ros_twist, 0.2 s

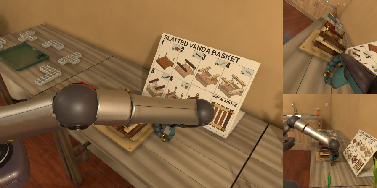R 593 -185 25, 0 7 -100, -2 100 7, 21, tips 15 27 124, 24 62 126, 7 64 125, -10 40 66, -21 39 60. Base. Camera 189 -617 672, 46 65 -61, 81 -58 -1

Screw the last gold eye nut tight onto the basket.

twist: {linear: {x: 0.000, y: 0.000, z: 0.000}, angular: {x: 0.00, y: 0.00, z: 0.00}}
gripper: {position: 0.013}
thumb: {thumb_x: 0.001, thumb_y: 0.012, thumb_z: 0.000}
index: {index_x: 0.000, index_y: -0.020, index_z: 0.000}
middle: {middle_x: 0.000, middle_y: -0.017, middle_z: 0.000}
ring: {ring_x: 0.000, ring_y: 0.000, ring_z: 0.000}
little: {little_x: 0.000, little_y: 0.000, little_z: 0.000}
cmd_vel: {linear: {x: 0.000, y: 0.000}, angular: {z: 0.00}}
